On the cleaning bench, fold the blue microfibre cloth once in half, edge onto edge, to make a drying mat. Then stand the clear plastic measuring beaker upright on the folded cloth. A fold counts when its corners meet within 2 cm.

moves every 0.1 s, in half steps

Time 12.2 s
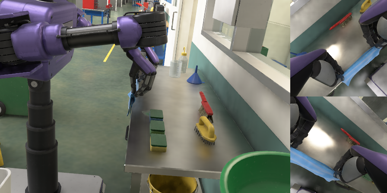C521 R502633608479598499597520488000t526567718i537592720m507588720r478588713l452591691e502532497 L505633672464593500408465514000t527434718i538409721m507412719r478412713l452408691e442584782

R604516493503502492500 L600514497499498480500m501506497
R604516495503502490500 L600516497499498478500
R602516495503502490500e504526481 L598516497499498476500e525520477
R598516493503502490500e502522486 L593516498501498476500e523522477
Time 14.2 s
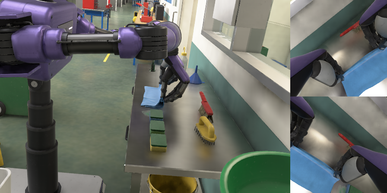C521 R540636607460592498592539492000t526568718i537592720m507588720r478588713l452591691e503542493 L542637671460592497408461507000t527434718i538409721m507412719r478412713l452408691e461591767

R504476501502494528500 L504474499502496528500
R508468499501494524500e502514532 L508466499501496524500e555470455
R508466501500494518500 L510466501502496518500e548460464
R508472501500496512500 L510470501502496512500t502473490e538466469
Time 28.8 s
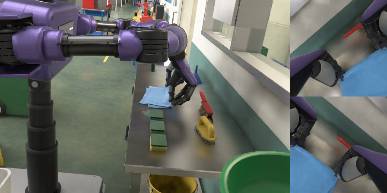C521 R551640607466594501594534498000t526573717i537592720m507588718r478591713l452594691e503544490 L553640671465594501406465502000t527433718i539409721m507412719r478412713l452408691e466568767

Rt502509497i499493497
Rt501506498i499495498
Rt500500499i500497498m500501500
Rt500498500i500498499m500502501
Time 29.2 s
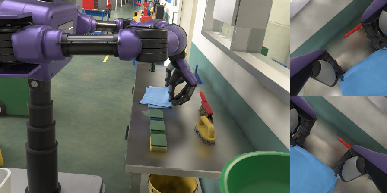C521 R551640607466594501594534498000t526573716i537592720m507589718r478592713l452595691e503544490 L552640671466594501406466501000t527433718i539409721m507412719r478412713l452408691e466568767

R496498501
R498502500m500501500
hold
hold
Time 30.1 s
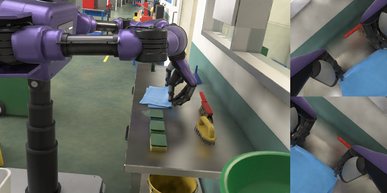C521 R551640607466594501594534498000t525572717i537592720m507590719r478592713l452595691e503544490 L552639671466594501406466501000t527433718i539409721m507412719r478412713l452408691e466568767

hold
hold
Rt501502500i499497499
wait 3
Ri500497499
Rt501500499i500498499l499501500 Lt502474491i497516494m500505498
Rt501493500i500505500m500507501r499507500l499507500 Lt501485494i498503498m500496499r499492501l499492501
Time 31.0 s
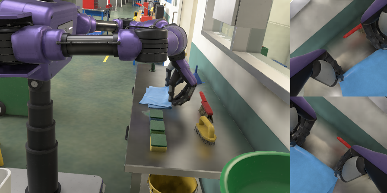C521 R551640607466594501594534498000t525572717i537592720m507590719r478592713l452595691e503544490 L552639671466594501406466501000t527433718i538409721m507412719r478412713l452408691e466568767

Rt501483501i500516501m500520501r500510499l499515500 Lt500507498i499486499m500487499r500485500l497481501
Rt501479501i500522501m500527502r500520500l498523500 Lt499523501i499477500m500467503r500466502l500476500
Rt500479501i500516500m500519500r501513499l502515500 Lt500527502i499474499m500474501r500475500l501484499
Ri500513499m500510499r500514500l501513500 Lt500517501i500484499m500484500r500488499l501488499
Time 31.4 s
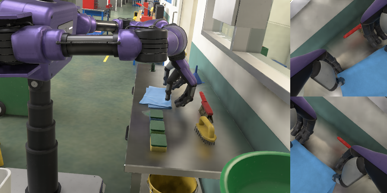C521 R551640607466594501594534498033t526553718i537610720m507614720r478608712l450615691e503544490 L552639671466594501406466501031t526447718i537391720m507388720r478385714l451386692e466568767

Rt500494500r500510500 Lr500498498l501491500
Rm500502500
Lt500499500
Lt500499500
hold
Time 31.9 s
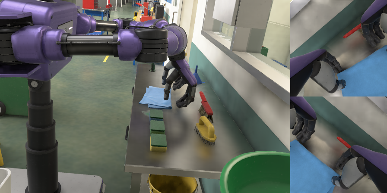C521 R551640607466594501594534498049t526544718i537620719m507620719r478620712l452624691e503544490 L552639671466594501406466501050t527456718i537380719m507380719r478379712l452376692e466568767

hold
R498496500500498498500 L498496500500500498500
R494488501501496494500 L494488501499500494500
R490478499502492488500 L490480499498502488500
R484468500501488480500 L484468500499502480500
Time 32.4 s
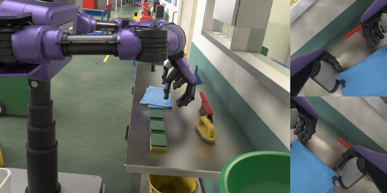C521 R551639607469595501595531500049t526544718i537620719m507620719r478620712l452624691e503543488 L552638671469595501405469502050t527456718i537380719m507380719r478379712l452375692e464567769

R480462501501486474500 L482462500499500474500
R480460501501486474500 L480462501499502474500
R482464500501486476500e493480479 L482466500499502476500
R484470500502488482500 L486470500499502480500e483504512
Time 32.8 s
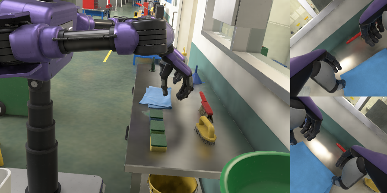C521 R549630607491600500599508512049t526544718i537620719m507620719r478621712l452624691e501535482 L550630671491600501400491503050t527456718i537380719m507380719r478379712l452375692e456567776

R486476500500490488500e498500486 L486476500498502486500e489498507
R492480501501494494500e501510492 L494482499
hold
R502504500
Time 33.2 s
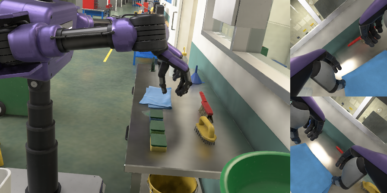C521 R547627607499600501598501517050t526544718i537620719m507620719r478621712l452624691e500533479 L549627671499600500400499504050t527456718i537380719m507380719r478379712l452375692e452566779

hold
L494494501500500500500
L496494501
R496498501
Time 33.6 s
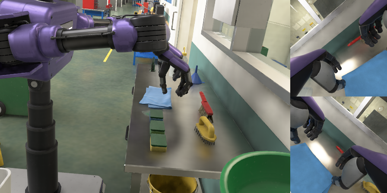C521 R547627607498600500598502517050t526544718i537620719m507620719r478621712l452624691e500533480 L549626671498600500400498503050t527456718i537380719m507380719r478379712l452375692e452566779

R496496499
hold
hold
hold
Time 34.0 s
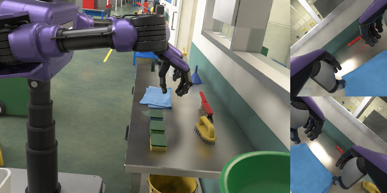C521 R547626607498600501598502517050t526544718i537620719m507620719r478621712l452624691e500533479 L549627671498600500400498504050t527456718i537380719m507380719r478379712l452375692e452566779

hold
Lt500501500i500499501
Lt499510502i498487503m500510494r500504499
Lt499527504i495472504m501531471r502528483l502513496
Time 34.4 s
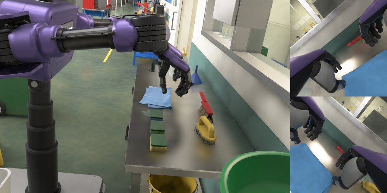C521 R547627607498600500598502517050t526544718i537620719m507620719r478621712l452624691e500533479 L549627671498600500400498504051t527457718i537379720m507380719r478379712l452375692e452566779

Lt500547501i492452500m503544436r503545453l509544474
Lt501549497i492455496m504531431r504543422l511554442
Li495474495m502506453r502518431l507535424
Lt500515496i498488496m501501480r501504463l502510446
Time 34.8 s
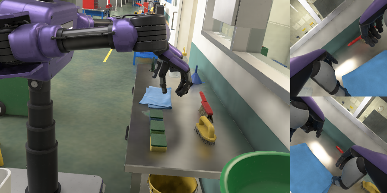C521 R547627607498600500598502517050t526544718i537620719m507620719r478621712l452624691e500533479 L549627671498600500400498503114t527514718i527322719m511424640r482431632l463433630e452566778

Lm500500491
Lm500501494r500500496l500498494
Lr501500496l500499497
Ri500501500 Lt500501500
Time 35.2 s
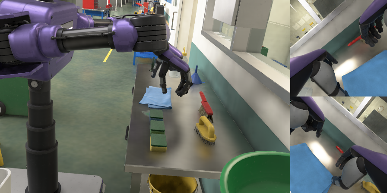C521 R547627607498600500598502517050t526544718i537620719m507620719r478621712l452624691e500533479 L549627671498600500400498504118t526518716i527323719m511424631r482431620l463431605e452566778

Rt500492502i499511503m500492495r500498499 Lr500500497
Rt500474503i496532504m501470473r501477487l503488496
Rt500453501i493543501m503457439r503451452l508462478 Lr499499498
Rt500450497i491540497m504469425r504457426l512444441 Lr500499499
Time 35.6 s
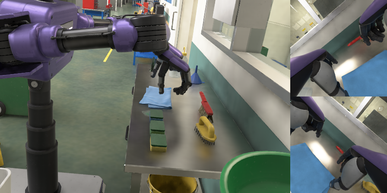C521 R547627607498600500599502517077t526516721i533652723m508586685r480590692l456605684e500533479 L549627671498600500400498504119t526519716i527323719m511424630r483431617l463431604e452566779

Ri494530494m502489451r503479426l507463426
Rt500484496m501501476r501496462l502487448
Rm500501492r500500489l500502475
Rr500500496
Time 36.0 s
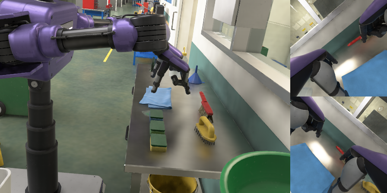C521 R547627607498600500599502517119t526482716i527678719m511576632r483568622l463567610e500533479 L549627671498600500400498504119t526519716i527323719m511424630r483430616l463431604e452566779

Rr500500496l500501495
R496498501t500510502i499495501r500502495 Lt500489502i499505501
R490500503500494500500t500518502i499487501 L492500503t500481502i499512501
R483500506500486500500t500516501i500490500 L489502506
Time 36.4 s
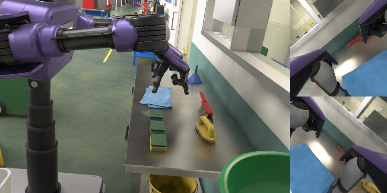C521 R547627607498600500598502519105t526492718i526670721m511576630r483570616l462568605e500533479 L549627671498600500400498504104t527508718i526331721m511424630r483430616l463431604e452566779

R475500507500480498500t500511500i500495499r500500499 L485502508500502498500t500489500i500505498
R471500510502478498500t500511500i500493499 L483502508t499489500i500506499
R467502510502476500500t500512500i500490500 L483502508500502498500t500489500i500509500
R467502510502474500500t500511500i500490500 L483502510t500489500i500511500
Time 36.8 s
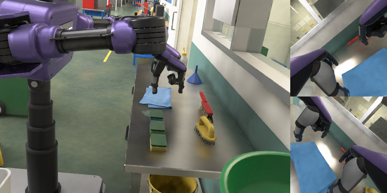C521 R541627609499600500594501535082t526508718i526658720m511576630r483570616l462568605e500534475 L546628673500600500400499505083t526492718i526341720m511424630r483430616l463431604e448566781

R467500510502472500500t500510500i500490500e499520476 L481504511500504500500t500490500i500510500
R469500508502474500500t500510500i500490500e497514478 L479504513t500491500i500510500
R469500510504474501500t500509500i500490500 L477504513498502498500t500491500i500511500e489504506
R467504510502474502500t500509500i500489500 L475508513500502500500t500491500i500511500e489502507
